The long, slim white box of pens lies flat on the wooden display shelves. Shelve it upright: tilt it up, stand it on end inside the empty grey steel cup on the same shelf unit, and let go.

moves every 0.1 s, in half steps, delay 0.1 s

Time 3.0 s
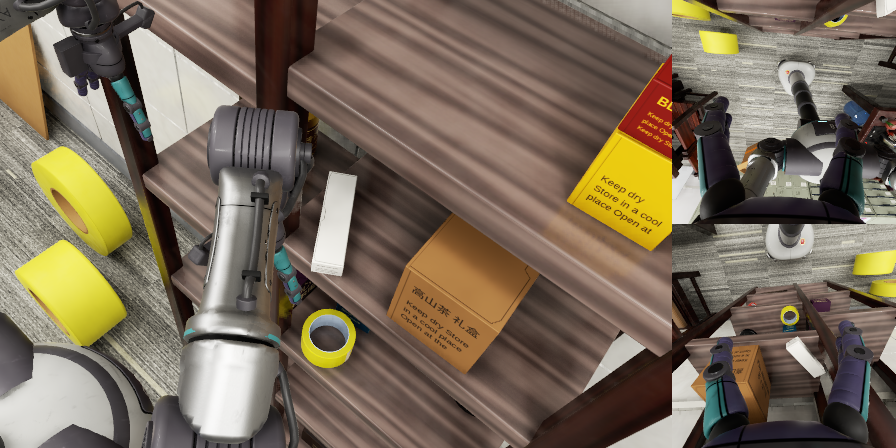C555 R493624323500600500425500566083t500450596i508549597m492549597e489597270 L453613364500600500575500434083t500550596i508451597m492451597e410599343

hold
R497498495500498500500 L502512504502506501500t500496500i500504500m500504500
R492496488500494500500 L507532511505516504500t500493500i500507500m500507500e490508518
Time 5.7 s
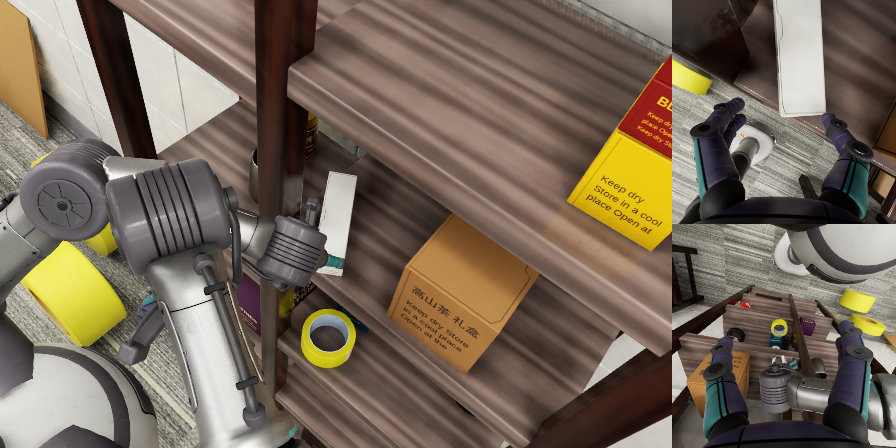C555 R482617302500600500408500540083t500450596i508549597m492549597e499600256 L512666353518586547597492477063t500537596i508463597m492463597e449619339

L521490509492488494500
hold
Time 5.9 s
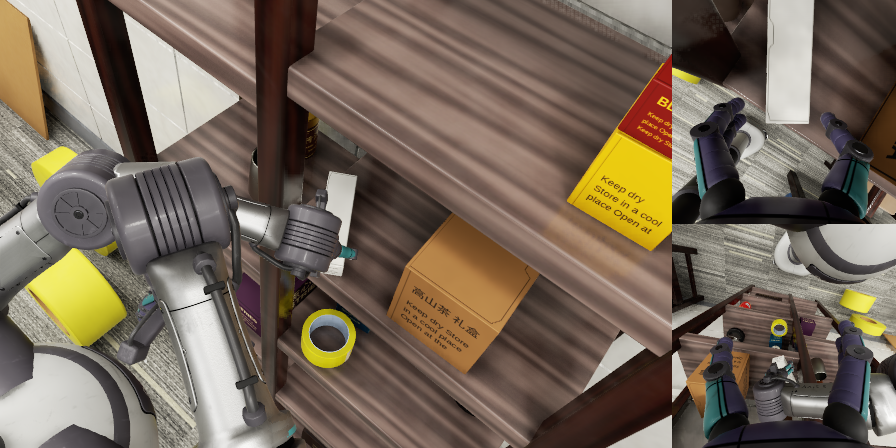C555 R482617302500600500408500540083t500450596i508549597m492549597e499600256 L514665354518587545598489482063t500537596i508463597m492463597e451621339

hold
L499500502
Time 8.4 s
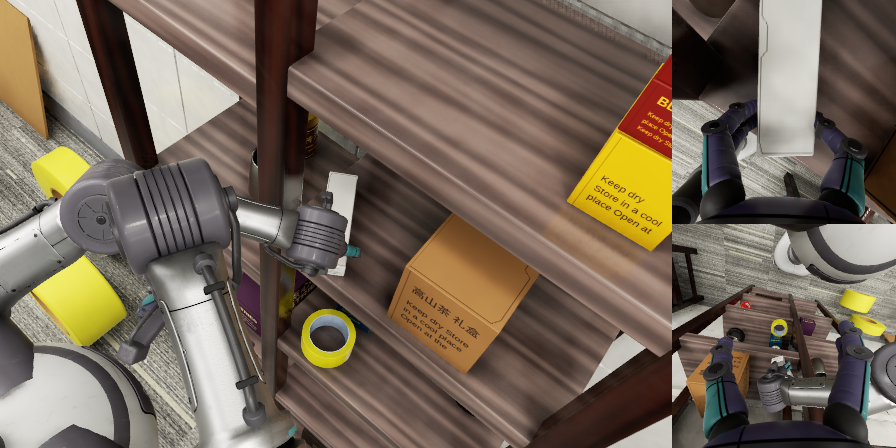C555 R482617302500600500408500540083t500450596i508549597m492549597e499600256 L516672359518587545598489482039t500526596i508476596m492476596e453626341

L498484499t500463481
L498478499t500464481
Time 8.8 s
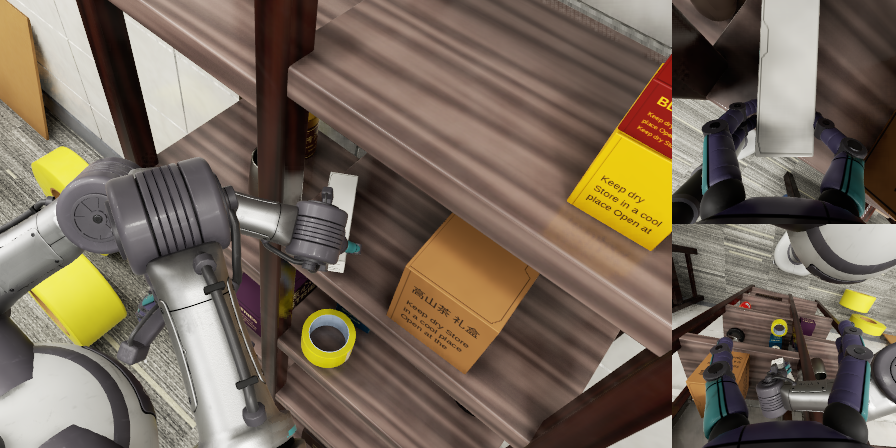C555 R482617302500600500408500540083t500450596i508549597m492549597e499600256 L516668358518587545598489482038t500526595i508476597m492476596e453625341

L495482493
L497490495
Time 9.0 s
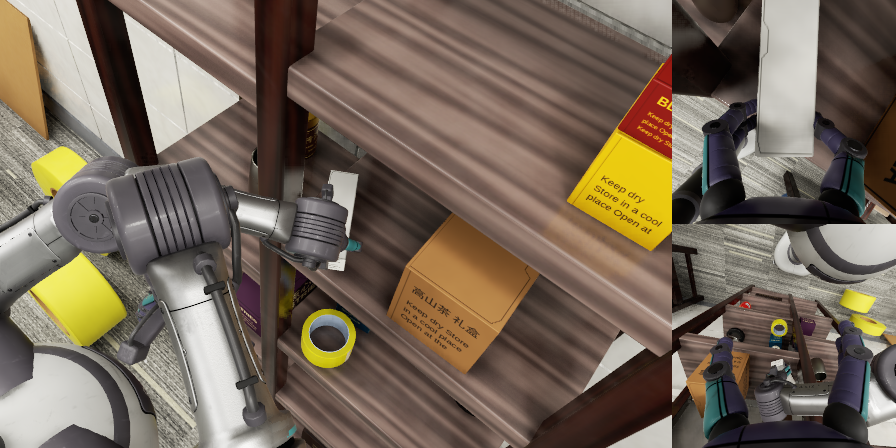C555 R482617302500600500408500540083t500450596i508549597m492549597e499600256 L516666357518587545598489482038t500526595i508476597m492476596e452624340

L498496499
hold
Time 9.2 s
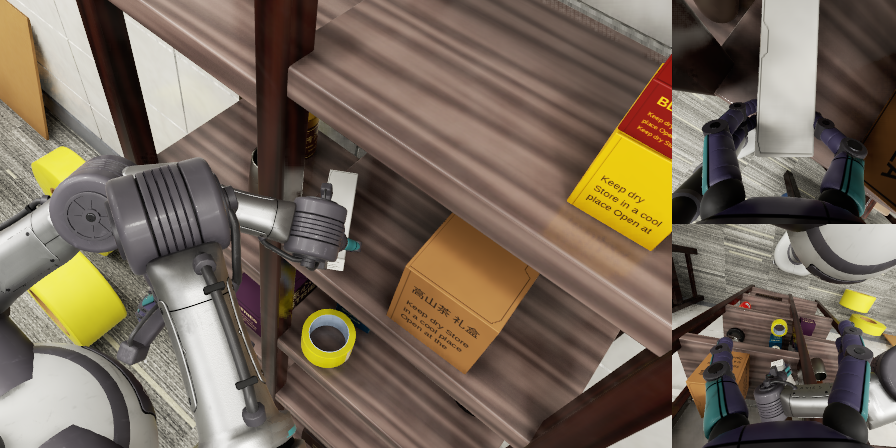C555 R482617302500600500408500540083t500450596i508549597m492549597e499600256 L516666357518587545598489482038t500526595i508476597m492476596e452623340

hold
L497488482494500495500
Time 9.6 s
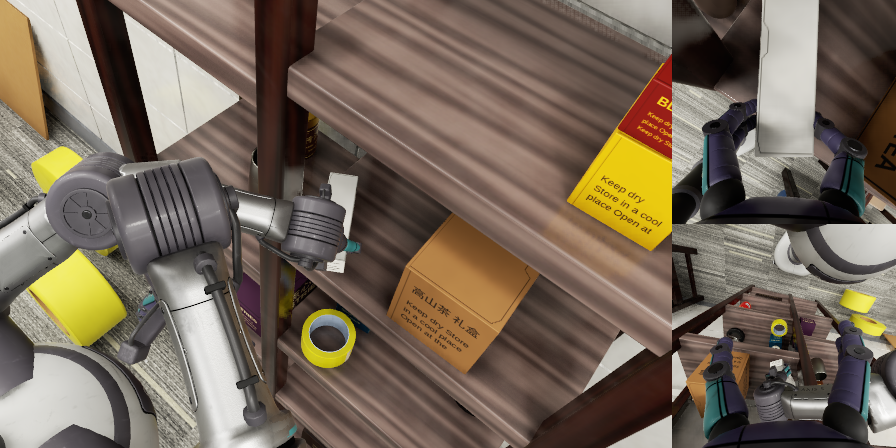C555 R482617302500600500408500540083t500450596i508549597m492549597e499600256 L515664353521589541597484484038t500526595i508476597m492476596e451621340

L487466432473490480500
L479462425468486479500
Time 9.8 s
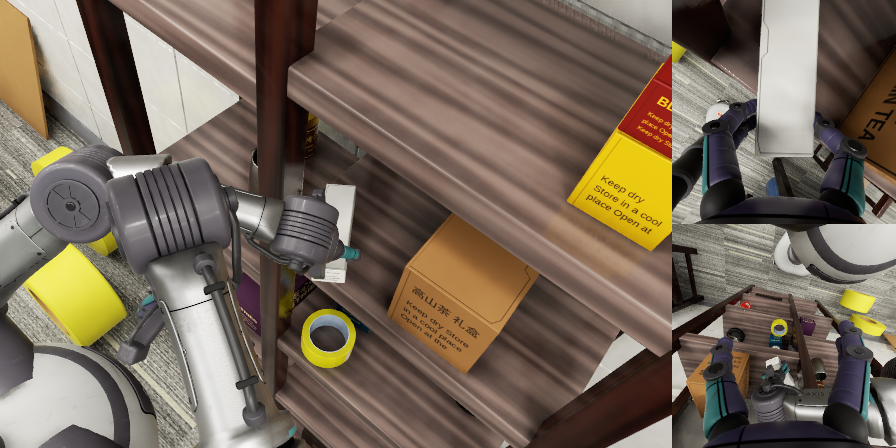C555 R482617302500600500408500540083t500450596i508549597m492549597e499600256 L514660346527591533596475490038t500526595i508476597m492476596e448617340

L473462423463482479500
L461462431460476482500
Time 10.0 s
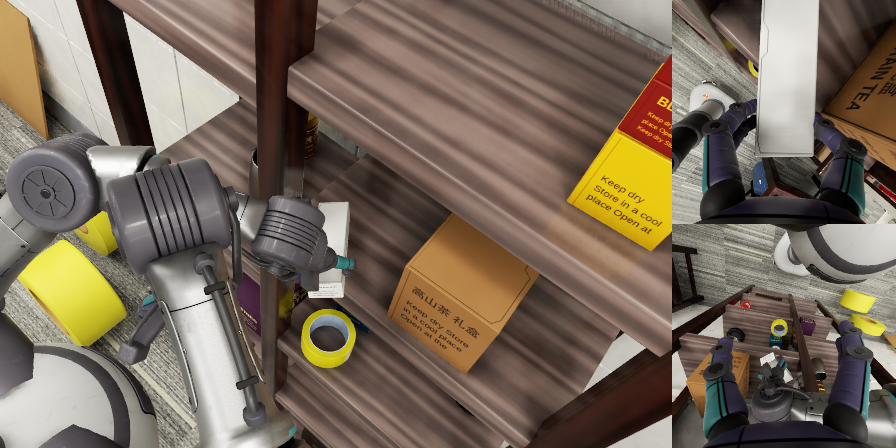C555 R482617302500600500408500540083t500450596i508549597m492549597e499600256 L512656337532592522594467500038t500526595i508476597m492476596e444613340

L452464445459470484500
L443466465457466485500e435464521
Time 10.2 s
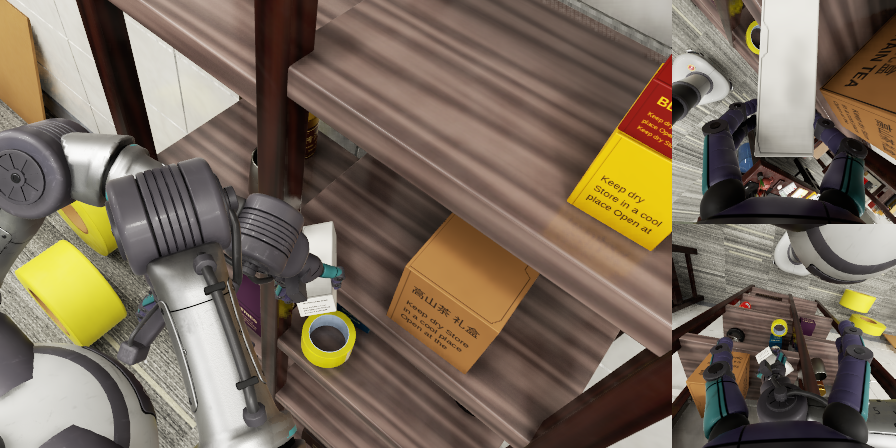C555 R482617302500600500408500540083t500450596i508549597m492549597e499600256 L507652331536592512591462516038t500526595i508476597m492476596e438609342

L435470487456462487500e426468529
L431474518459460487500
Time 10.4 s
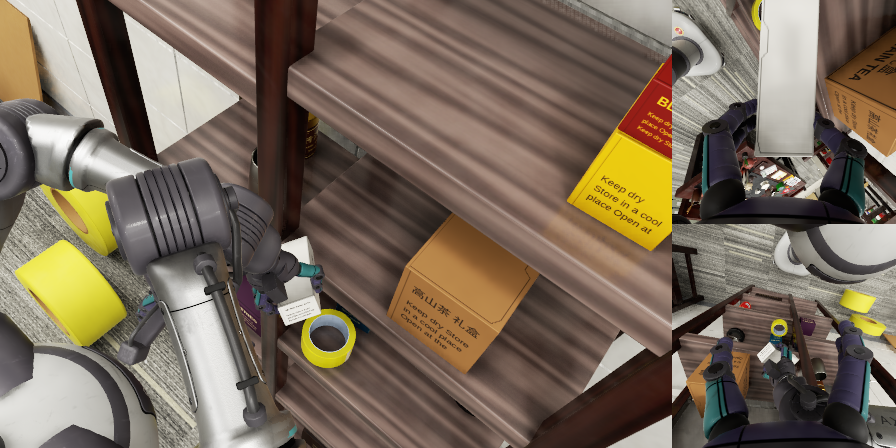C555 R482617302500600500408500540083t500450596i508549597m492549597e499599256 L500649329541591502585461535038t500526595i508476597m492476596e430606345

L429480545462462486500
L435486568469466484500
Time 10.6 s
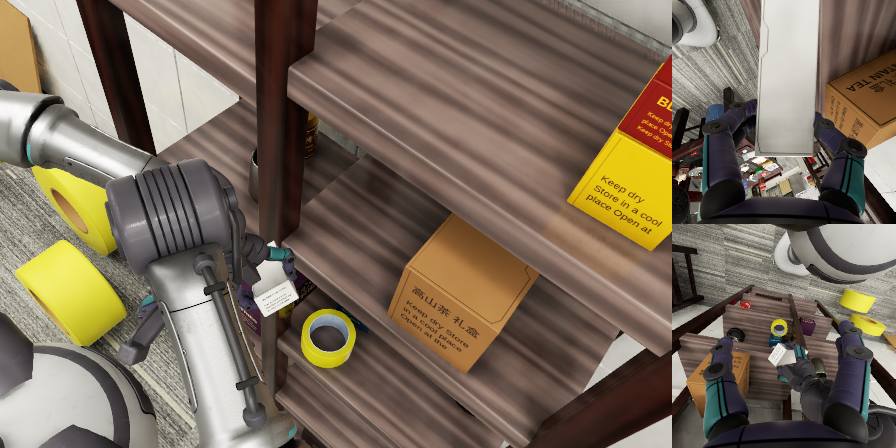C555 R482617302500600500408500540083t500450596i508549597m492549597e499599256 L492647333546589496577463552038t500526595i508476597m492476596e419605350

L442492585474468484500i500533485m500533486
L452496592480468483500
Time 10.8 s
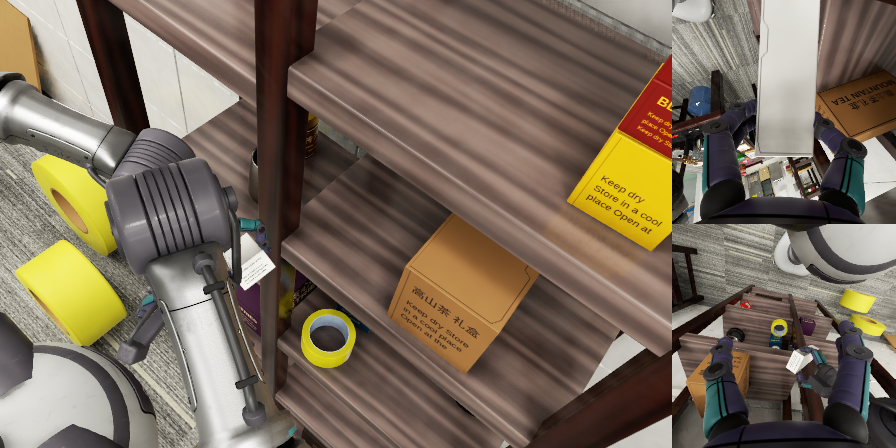C555 R481617302500600500408500540083t500450596i508549597m492549597e499599256 L486646342552585493567464565038t500526595i508476597m492476596e409607356

L459498596481468482500
L465500598483468480500
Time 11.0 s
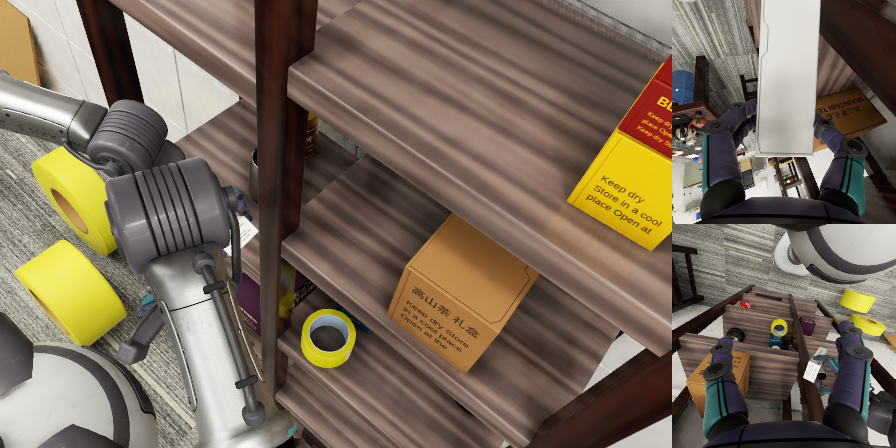C555 R481617302500600500408500540083t500450596i508549597m492549597e499599256 L481645352559581494556465575038t500526595i508476597m492476596e401611360

L472502599483466480500
L483504598484464479500
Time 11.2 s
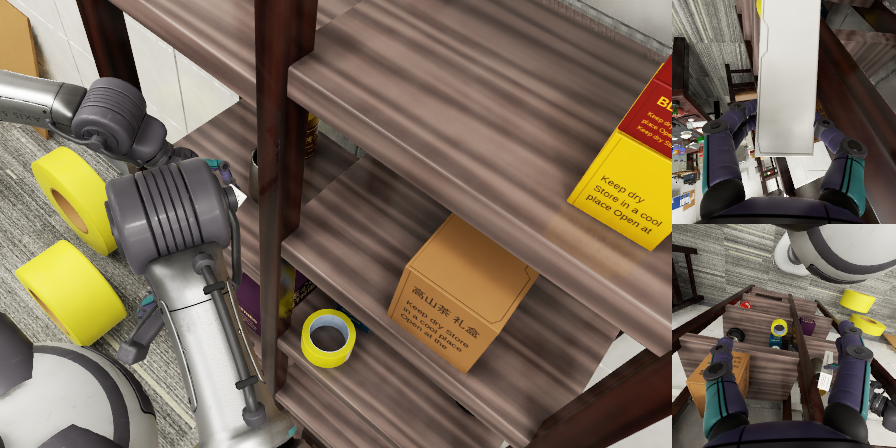C555 R481617302500600500408500540083t500450596i508549597m492549597e499599256 L478646363566575496543466583038t500526595i508476597m492476596e394615363

L492506597484464476500
L501508595484462476500
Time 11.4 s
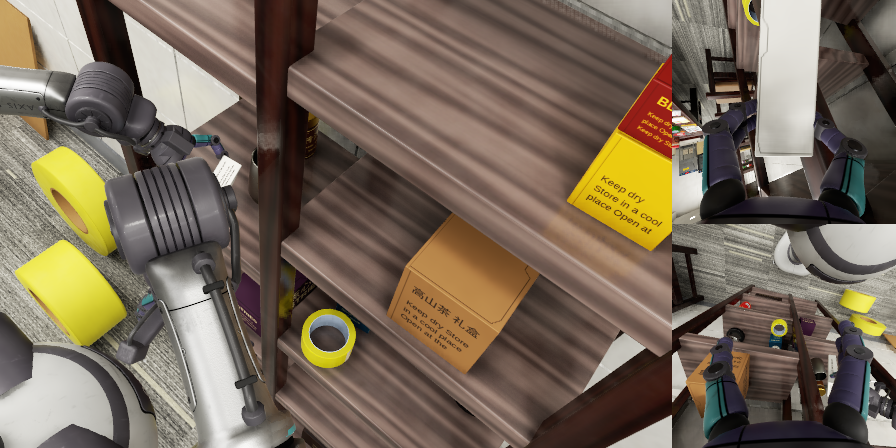C555 R481617302500600500408500540083t500450596i508549597m492549597e499599256 L477646374572569501529468590038t500526595i508476597m492476596e391619366

L510510594484460476500
L518512593482462475500
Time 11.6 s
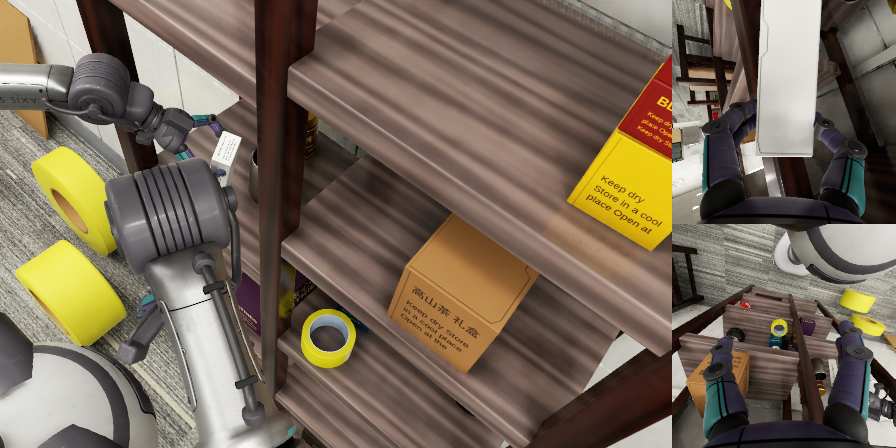C555 R481617302500600500408500540083t500450596i508549597m492549597e499599256 L478647384578562508512472595038t500526595i508476597m492476596e390621367

L524516593482464475500
L527516590482464475500
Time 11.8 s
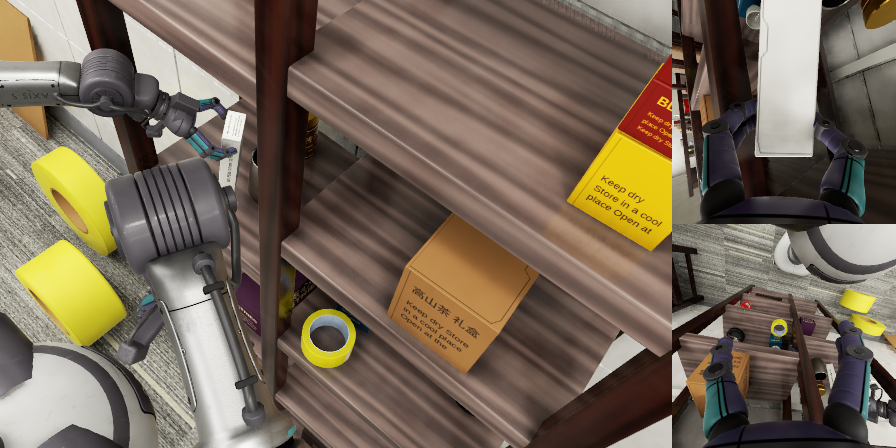C555 R481617302500600500408500540083t500450596i508549597m492549597e499599256 L480649394582555515496479598038t500526595i508476597m492476596e392624369

L529516584481466476500
L528516573483472480500
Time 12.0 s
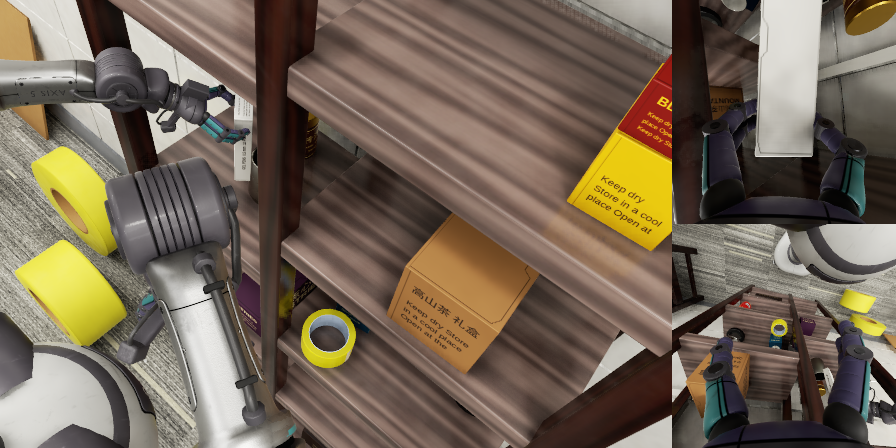C555 R481617302500600500408500540083t500450596i508549597m492549597e499599256 L483651404584549522482486597038t500526595i508477597m492476596e396626371

L525514560486476486500
L521510546488482490500
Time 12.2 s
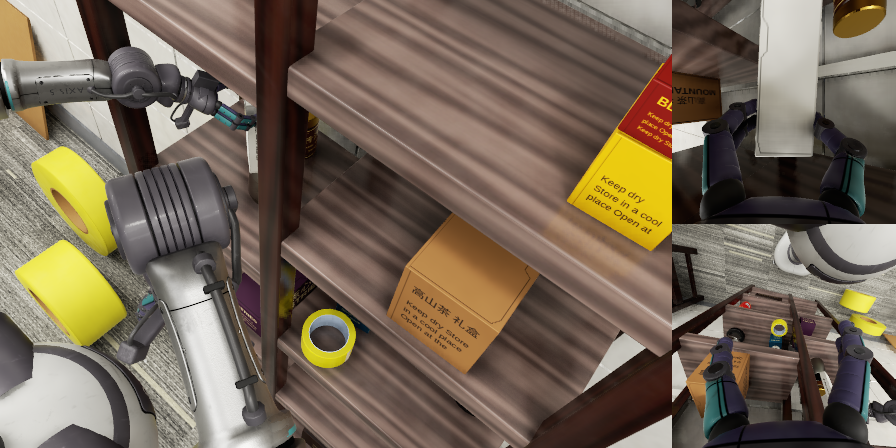C555 R481617302500600500408500540083t500450596i508549597m492549597e499599256 L486653411585546527473493596038t500526595i508477597m492476596e400628373

L517506533491486492500
L509502518
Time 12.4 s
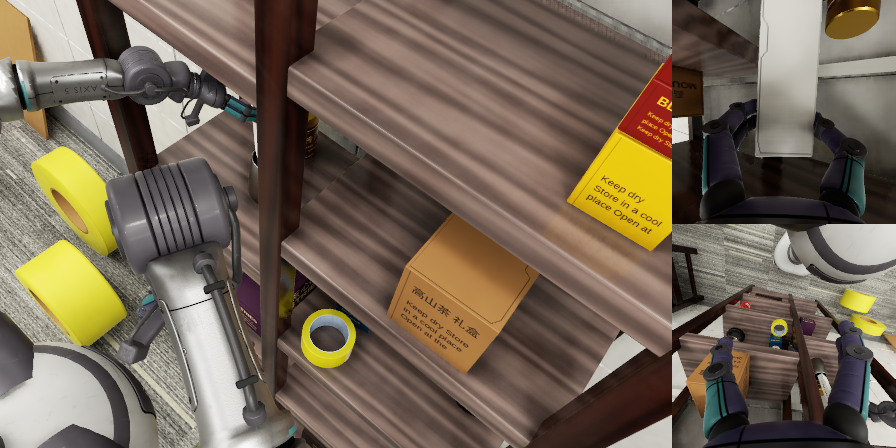C555 R482617302500600500408500540083t500450596i508549597m492549597e499599256 L488653415585544530468498595038t500526595i508477597m492476596e403630374

hold
hold
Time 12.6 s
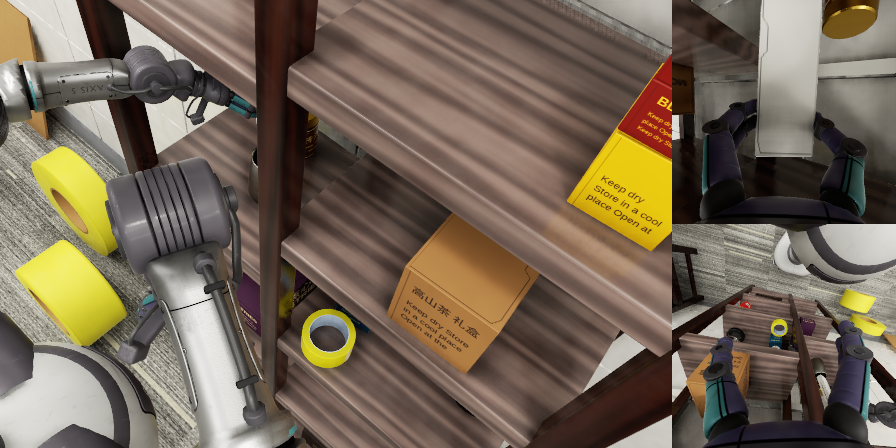C555 R481617302500600500408500540083t500450596i508549597m492549597e499599256 L488654416584544531467498594038t500526595i508477597m492476596e404630374

hold
hold
L505500504
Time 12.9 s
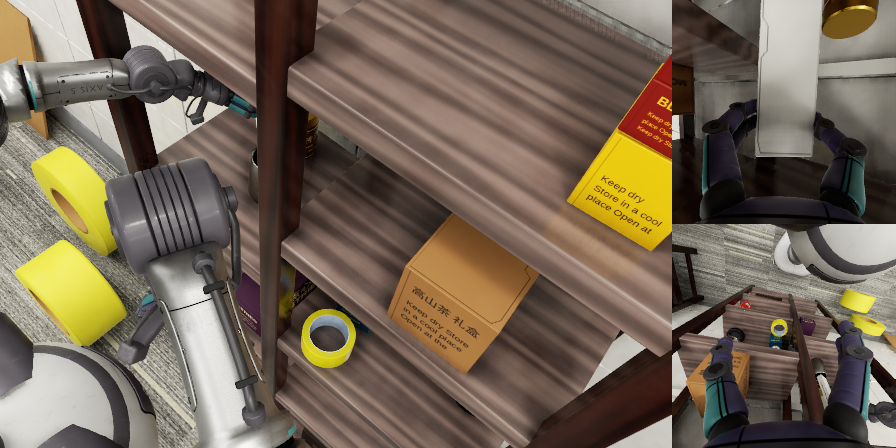C555 R481617302500600500408500540083t500450596i508549597m492549597e499599256 L488654416584544531467498594038t500526595i508477597m492476596e404630374

L508502506
L508506506
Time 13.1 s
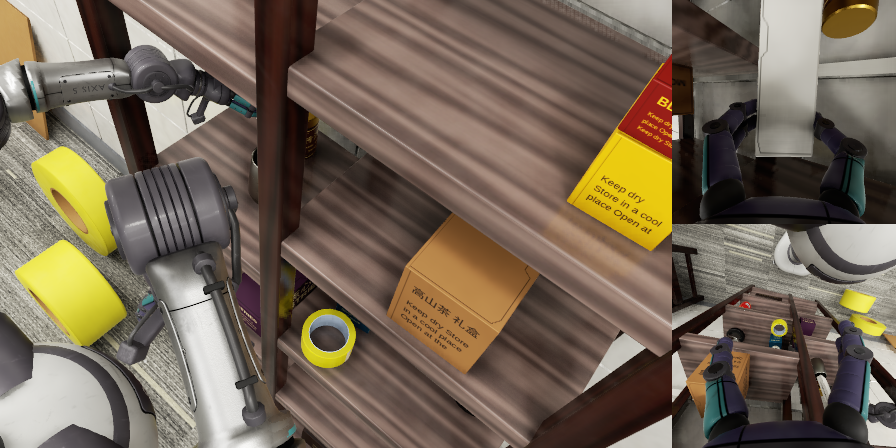C555 R481617302500600500408500540083t500450596i508549597m492549597e499599256 L489654416584544531467498594038t500526595i508477597m492476596e405631374

L505512504
L503518503
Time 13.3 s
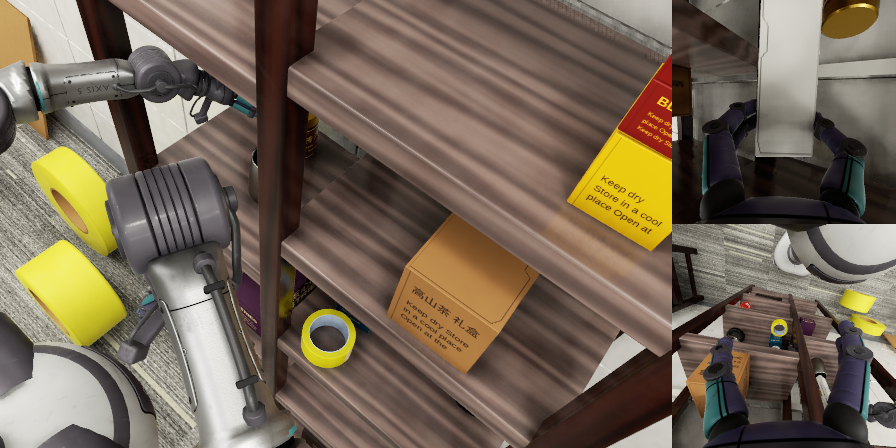C555 R482617302500600500408500540083t500450596i508549597m492549597e499599256 L489655417584544531467498594038t500526595i508477597m492476596e406632375

L503528500499500502500
L503540500
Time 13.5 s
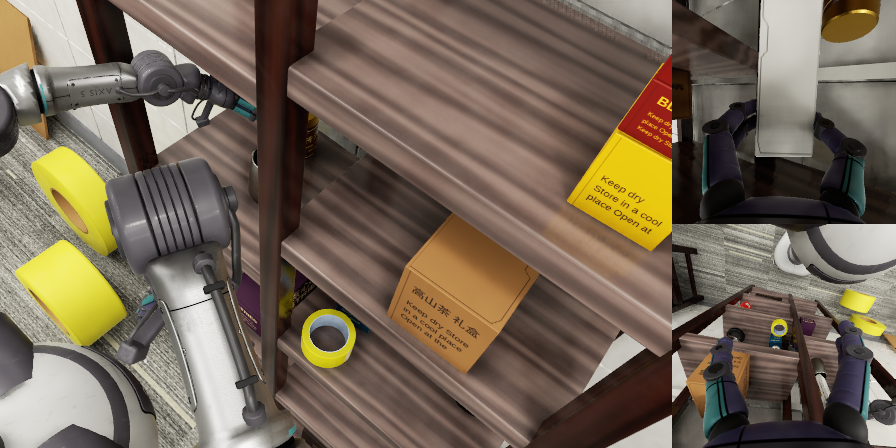C555 R481617302500600500408500540083t500450596i508549597m492549597e499599256 L490658417584544531467498594038t500526595i508477597m492476596e406633375

L506548499499500504500
L506552499501500506500
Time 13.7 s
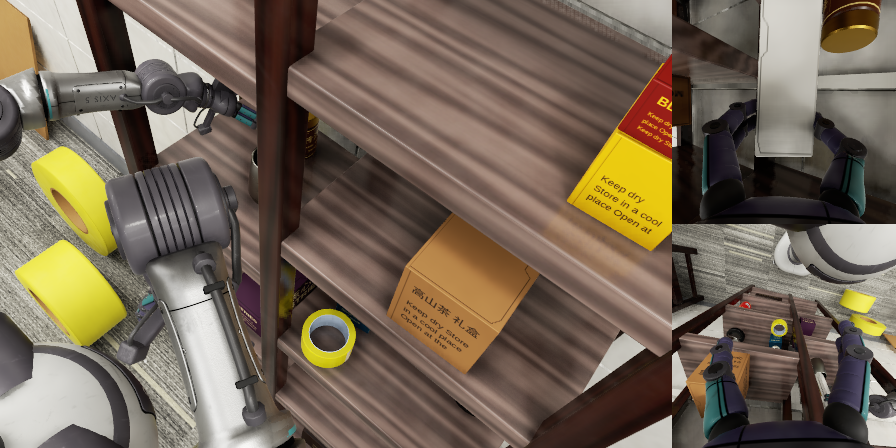C555 R481617302500600500408500540083t500450596i508549597m492549597e499599256 L490663417584546530467498594038t500526595i508477597m492476596e407635376

L506554499501500506500
L504552498499500504500
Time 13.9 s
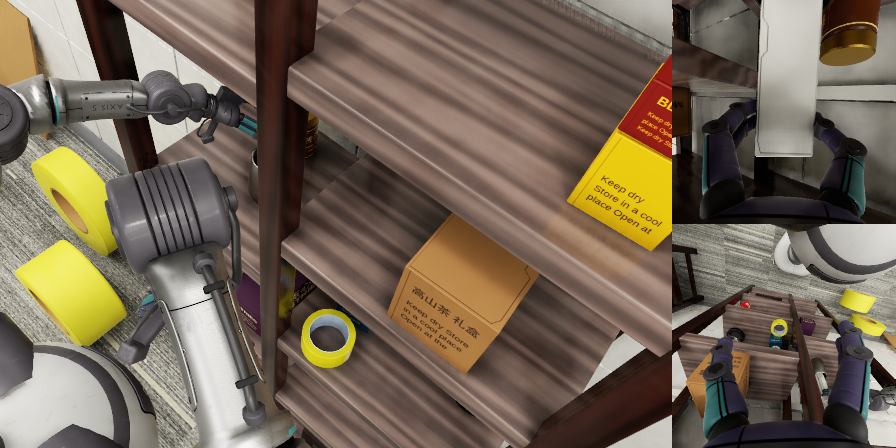C555 R482617302500600500408500540083t500450596i508549597m492549597e499599256 L491669417583547530467497594038t500526595i508477597m492476596e409637377

L504546498
L503536500500500503500
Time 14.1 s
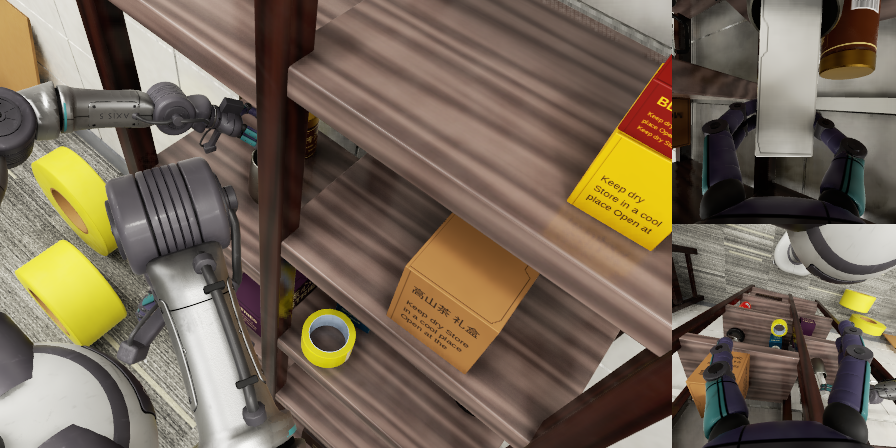C555 R481617302500600500408500540083t500450596i508549597m492549597e499599256 L491675417582548530467497594038t500526595i508477597m492476596e410639377

L502526501500500503500
L500520500
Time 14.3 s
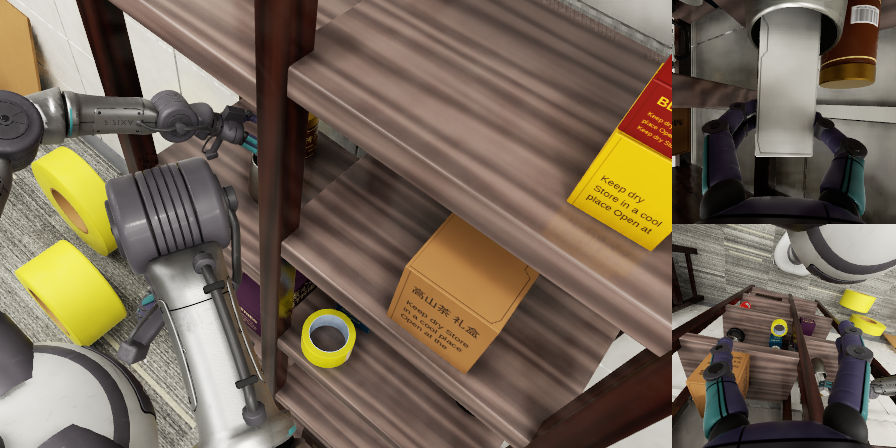C555 R482617302500600500408500540083t500450596i508549597m492549597e499599256 L491678417582549530467497594038t500526595i508477597m492476596e410641377

L500516500
hold
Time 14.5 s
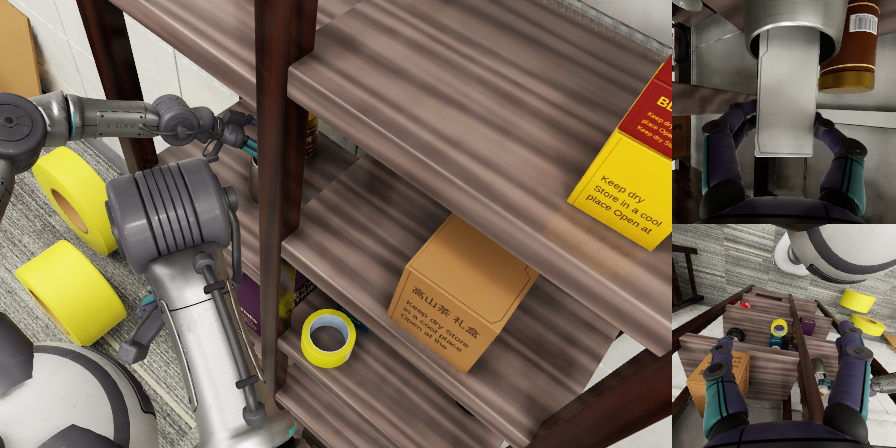C555 R481617302500600500408500540083t500450596i508549597m492549597e499599256 L492679417582549530467497594038t500526595i508477597m492476596e411642378

L498504499
hold
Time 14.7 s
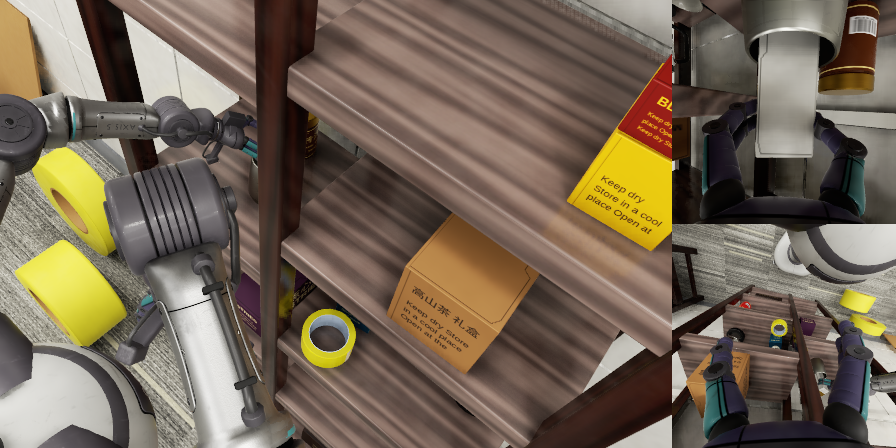C555 R481617302500600500408500540083t500450596i508549597m492549597e499599256 L491679417582549530467497594038t500526595i508477597m492476596e411642378

hold
L500506500t500480494i500518495m500518495
Lt500499500i500501500m500501500
L500506500t500501500i500499500m500499500
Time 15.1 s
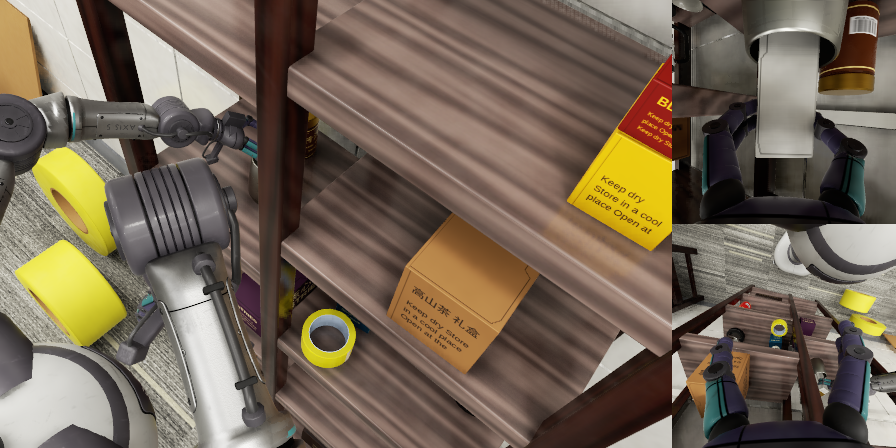C555 R481617302500600500408500540083t500450596i508549597m492549597e499599256 L491680417582549530467497594039t500527595i508477597m492476596e411642378

hold
Lt500499500i500499500m500499500
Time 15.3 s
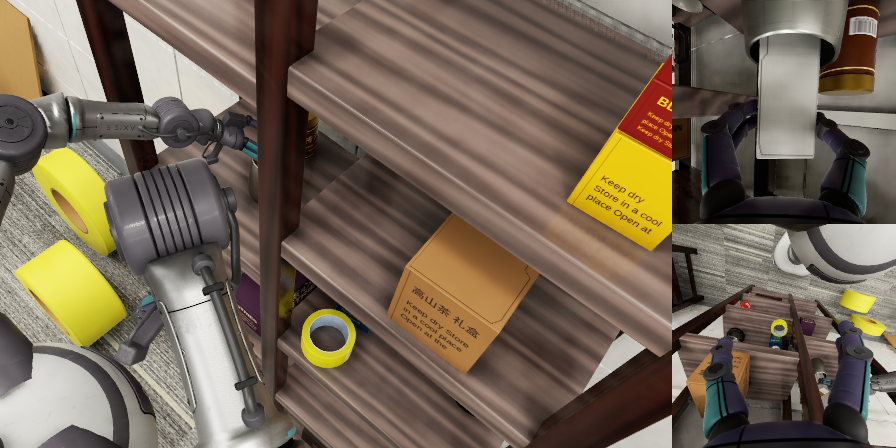C555 R481617302500600500408500540083t500450596i508549597m492549597e499599256 L491680417582549530467497594043t500529595i508475597m492475597e411642378

Lt500499500m500499500
L498498499t500503500i500495500m500495500
L496498499t500508500i500490500m500491500
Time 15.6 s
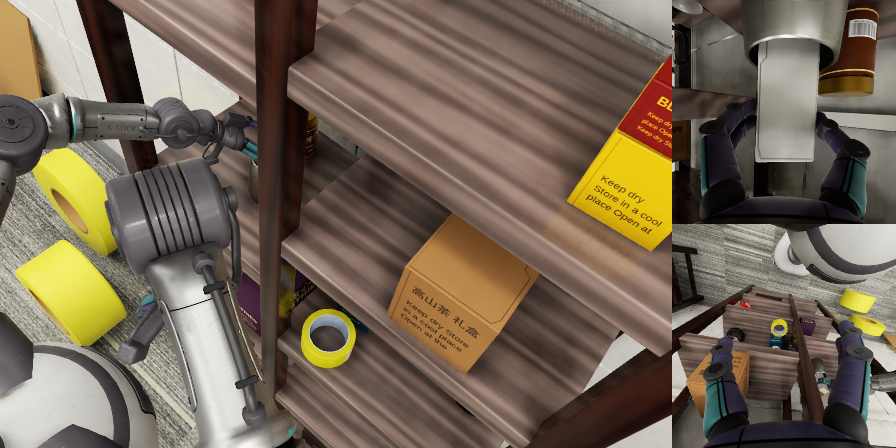C555 R481617302500600500408500540083t500450596i508549597m492549597e499599256 L491680417582549530467497594044t500529595i508474597m492474597e411642378

L488494495t500512500i500488500m500489500
L478490492t500511500i500489500m500489500
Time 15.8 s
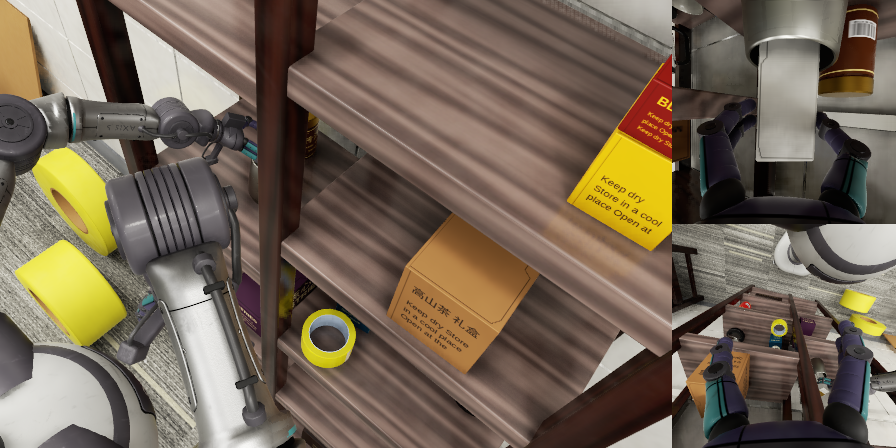C555 R482617302500600500408500540083t500450596i508549597m492549597e499599256 L491680417582549530467497594054t500533596i508468597m492469597e409641378

L463486488t500506501m500493500
L452484483
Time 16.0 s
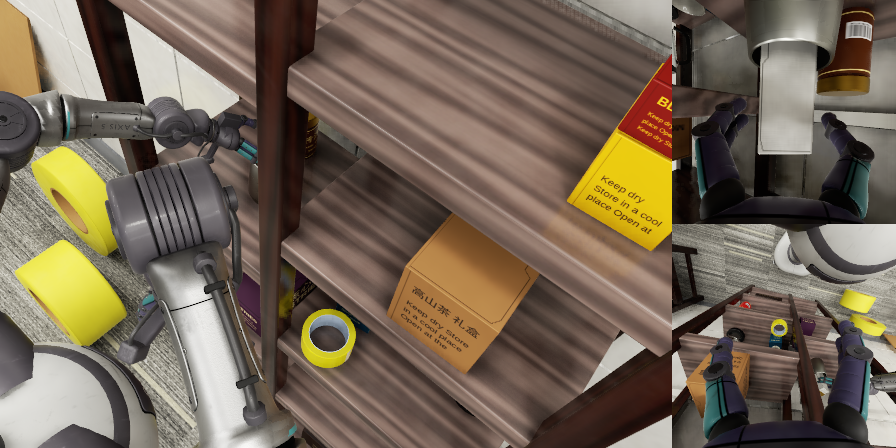C555 R482617302500600500408500540083t500450596i508549597m492549597e499599256 L488679416582549530467497594067t500541596i508462597m492462597e406639377

L447482479i500499500
L445482478t500499500
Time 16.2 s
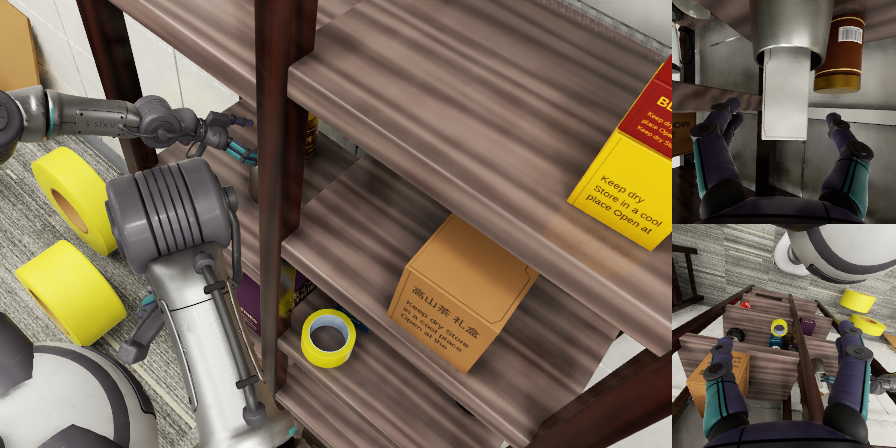C555 R481617302500600500408500540083t500450596i508549597m492549597e499599256 L482677414582549530467497594070t500542596i508460597m492460597e400635376

L451484480
L460488485
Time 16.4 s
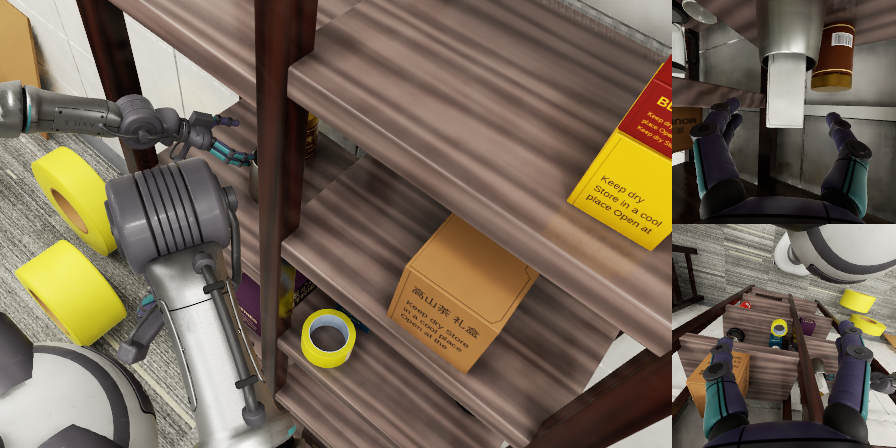C555 R481617302500600500408500540083t500450596i508549597m492549597e499599256 L477675412582549530467497594070t500541596i508460597m492460597e395632374

L474492491
L484494494
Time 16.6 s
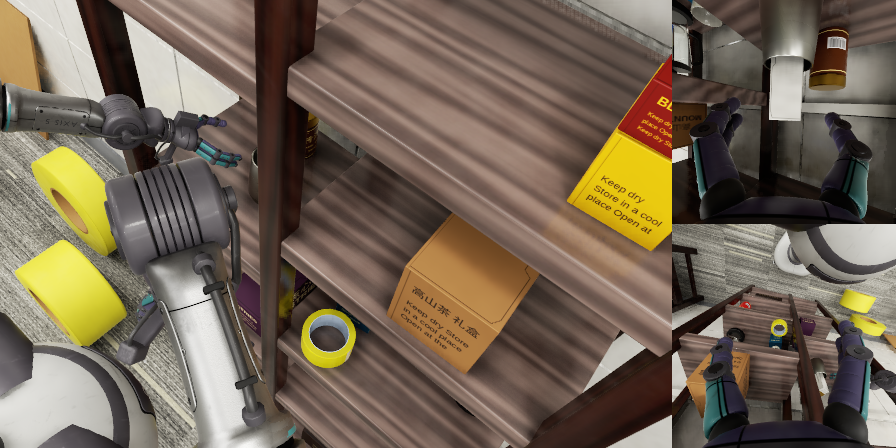C555 R481617302500600500408500540083t500450596i508549597m492549597e499599256 L473674410582549530467497594069t500541596i508460597m492460597e392631373

L493496496
hold
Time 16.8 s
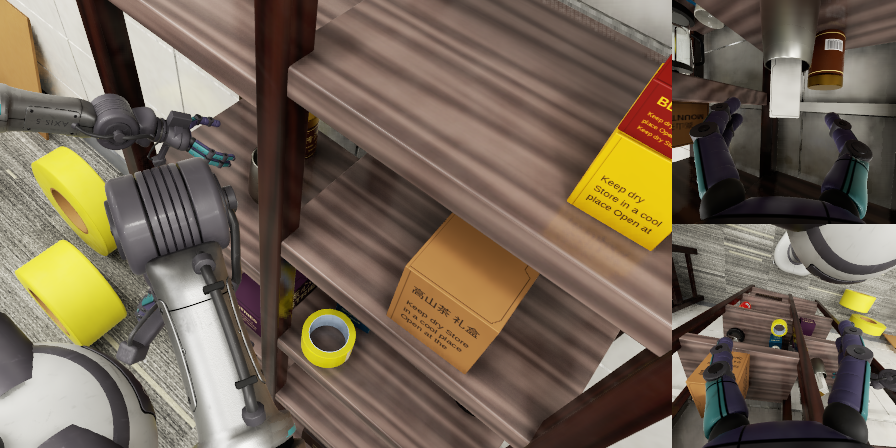C555 R481617302500600500408500540083t500450596i508549597m492549597e499599256 L471674410582549530467497594069t500541596i508460597m492460597e391631373

hold
hold
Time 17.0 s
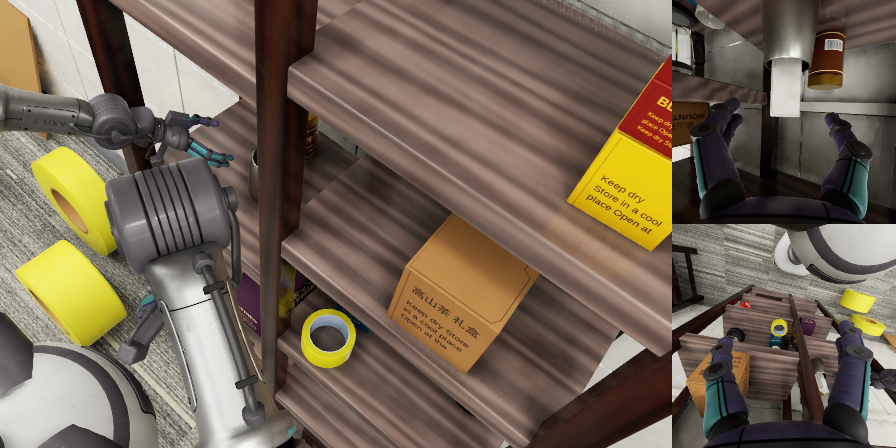C555 R481617302500600500408500540083t500450596i508549597m492549597e499599256 L471674410582549530467497594069t500541596i508460597m492460597e391631373

hold
hold
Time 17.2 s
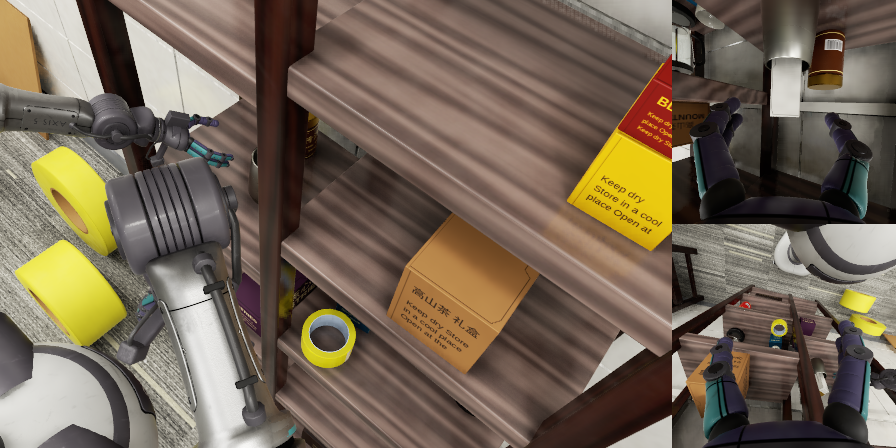C555 R481617302500600500408500540083t500450596i508549597m492549597e499599256 L471674410582549530467497594069t500541596i508460597m492460597e391631373

hold
hold
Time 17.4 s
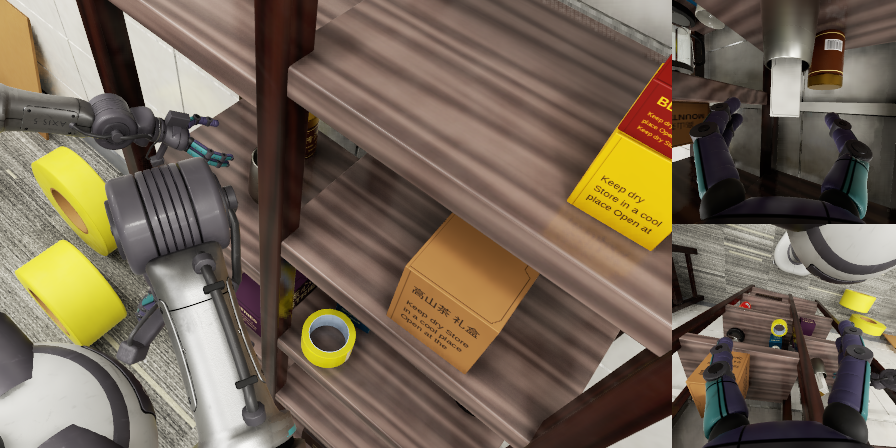C555 R481617302500600500408500540083t500450596i508549597m492549597e499599256 L471674410582549530467497594069t500541596i508460597m492460597e391631373

hold
hold
